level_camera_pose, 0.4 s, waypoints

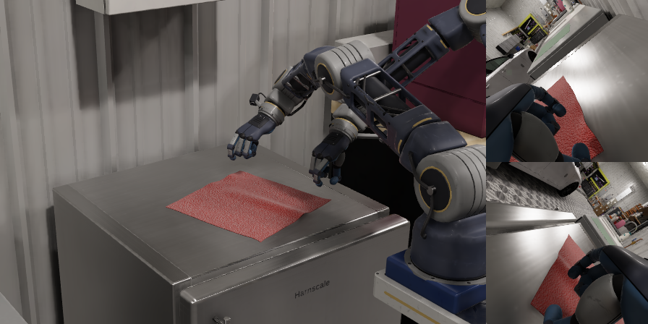R 185 709 1601, -15 97 -19, -61 -24 -75, 26, tips 13 13 90, 13 66 91, 5 37 62, -8 33 56. L -3 708 1746, -28 96 -8, 58 24 78, 26, tips 13 -13 90, 13 -65 91, 5 -36 62, -9 -34 55. Camera 745, 0 38 93, 100 -1 0
R546677650485597481439476425026t500500500i500500500m500500500r500500500 L499677686472596492558524578026t500500500i500500500m500500500r500500500

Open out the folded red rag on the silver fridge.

R546678650485597482439477425020t500504500i501496500 L499678686472596493558523578021t500496500i500504500
